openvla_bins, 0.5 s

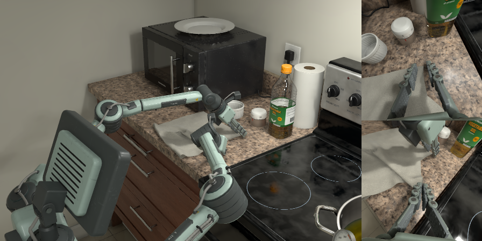R 136 105 1475, 29 26 92, 93 16 -33, 2. L 220 38 1624, 55 51 66, 55 38 -75, 26. Camera 804, -2 -89 -46

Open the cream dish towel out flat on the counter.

128 128 128 128 128 128 10 129 133 130 129 128 128 58
